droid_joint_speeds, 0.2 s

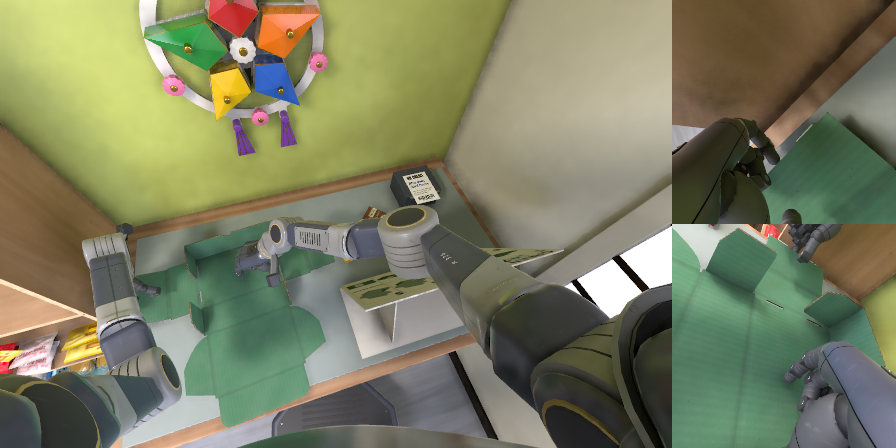R joints -19 54 -94 27 114 -29 -61, 449 179 866, 0 0 -100, 11 99 0, 49, tips 16 4 124, 16 92 126, 6 44 74, -10 40 66, -21 39 59. L joints 40 25 -12 56 -15 -81 69, 402 467 871, -9 -33 -94, 14 -94 31, 30, tips 16 -16 107, 16 -78 110, 6 -44 74, -10 -40 66, -21 -39 60. Torso joints 790. Base. Head -6 57. Camera 97 -8 1638, 54 -5 -84, -10 -99 0

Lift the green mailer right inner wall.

[0.01, 0.00, -0.01, 0.01, -0.01, 0.01, 0.01, 0.51, 0.000, 0.000, 0.000, 0.000, 0.000, 0.000, 0.000, 0.000, 0.000, 0.000, 0.000, 0.000, 0.000, 0.000, 0.000, -0.01, 0.27, -0.23, -0.53, 0.09, -0.04, -0.02, 0.69, 0.000, 0.000, 0.000, 0.001, -0.005, -0.002, 0.000, 0.000, 0.000, 0.000, 0.000, 0.000, 0.000, 0.000, 0.000, 0.000, 0.000, 0.000, 0.00, 0.00, 0.00]
